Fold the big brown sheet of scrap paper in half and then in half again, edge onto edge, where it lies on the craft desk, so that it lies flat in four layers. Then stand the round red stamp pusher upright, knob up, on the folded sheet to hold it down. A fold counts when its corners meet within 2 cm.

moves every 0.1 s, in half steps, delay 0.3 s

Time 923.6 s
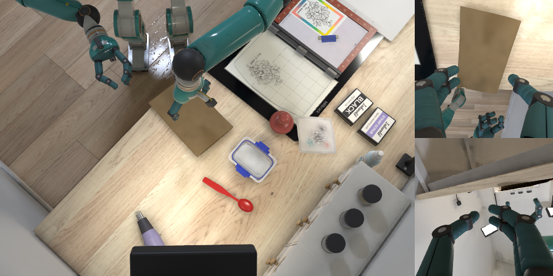C573 R446811383544501410588482543015t500484646i512516647m488516646e352807467 L497791359500600499436499423085t500552645i512450646m488450647e547740414

R500502496510500485500t500486500i500514500m500514500e502502499 L498558497499506503500
R499504494512502481500 L498570497499506503500
R499502494512502481500 L498564497498506501500
R497500495512502481500 L499550498
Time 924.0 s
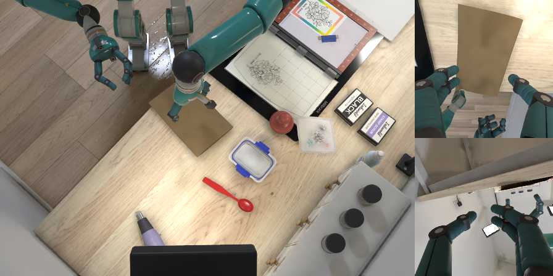C573 R446811383544501410588478543030t500476646i512523647m488523647e352807467 L497795359500600499435499424085t500552645i512450646m488450647e547741414

R497500495512500481500 L500538500500502500500
R500502496512500481500 L500530500
R499502494512502481500 L500524500
R499502494512502481500 L497514499500508500500
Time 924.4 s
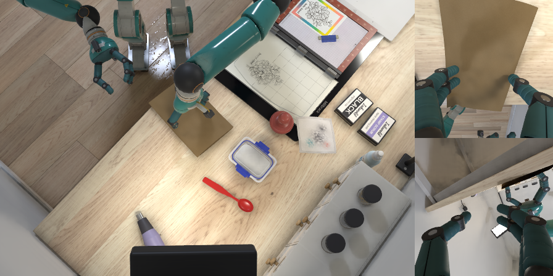C573 R445812381543504410584461538044t500469646i512530647m488530646e353808468 L496808358499600499432498426085t500552645i512450646m488450647e547748414

R499502494512500481500e502502499 L495510498500516500500
R499504494512500481500 L492510498498524501500
R499502494512502481500 L492510498498532501500
R499502494512502481500 L491510496498536501500
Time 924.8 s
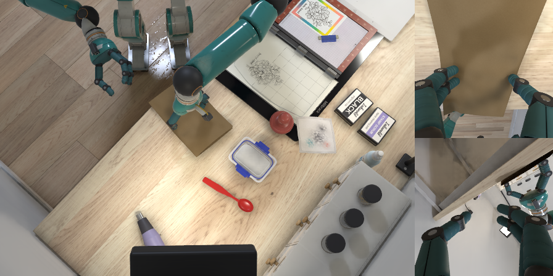C573 R445812380543506410577446533045t500469646i512531647m488531646e354809469 L496811358499600499429499429086t500552645i512448646m488449646e546750414

R499502494512502481500 L488508495499538503500i500503501
R498504492512502481500 L488508495498538504500m500503500
R498502492514500480500 L489508497498538504500i500504501
R499502494512500481500 L489508497498538504500i500505501
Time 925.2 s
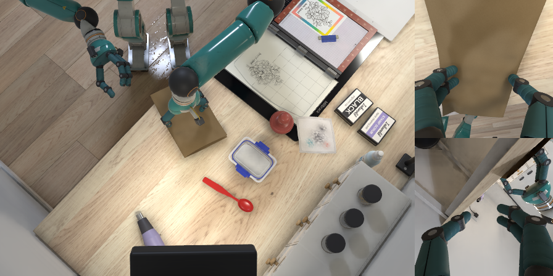C573 R445812379543508410569432527045t500469646i512531647m488531646e355810470 L493811358500600500415500448087t500552645i512447646m488448646e544750413

R499502494512502481500e502498499 L488508495499538503500m500504501
R499504494512502481500 L488510495499536503500i500506501
R500502491512500481500 L487510498499536503500
R499502494512500481500 L487510498500538504500m500504501
